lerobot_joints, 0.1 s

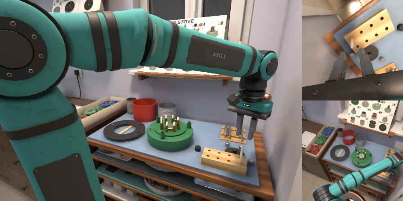R joints 24 -12 113 1 79 -15, 493 -186 164, 0 1 -100, 15 99 1, 26. Camera -87 -268 449, 73 61 -31, 63 -78 -3
{"j1.pos": 23.6, "j2.pos": -11.9, "j3.pos": 113.1, "j4.pos": 0.7, "j5.pos": 78.7, "j6.pos": -15.0, "grip.pos": 23}

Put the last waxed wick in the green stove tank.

{"j1.pos": 23.6, "j2.pos": -11.8, "j3.pos": 113.5, "j4.pos": 0.3, "j5.pos": 78.2, "j6.pos": -14.9, "grip.pos": 23}
